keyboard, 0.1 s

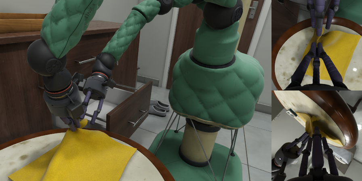R -137 343 530, -14 58 -80, 27 80 54, 36. L -157 333 473, 7 93 37, 94 -19 28, 6. Camera 912, 3 40 92, 100 -9 0

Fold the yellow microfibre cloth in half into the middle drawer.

L> x1
